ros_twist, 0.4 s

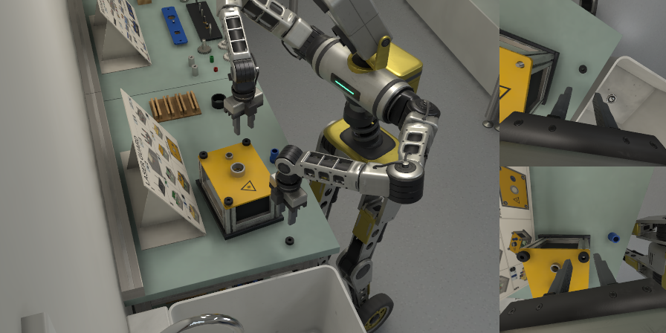R 338 -177 193, 1 0 -100, -100 0 -1, 40. L 427 135 145, 1 1 -100, 10 100 1, 40. Base. Camera 1179 963 1475, -42 -56 -72, -80 61 0

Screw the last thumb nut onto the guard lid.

right_twist: {linear: {x: -0.018, y: -0.199, z: -0.006}, angular: {x: 0.01, y: -0.01, z: 0.57}}
right_gripper: {position: 0.040}
left_twist: {linear: {x: -0.039, y: -0.002, z: -0.155}, angular: {x: -0.01, y: 0.01, z: 0.71}}
left_gripper: {position: 0.043}
cmd_vel: {linear: {x: 0.000, y: 0.000}, angular: {z: 0.000}}
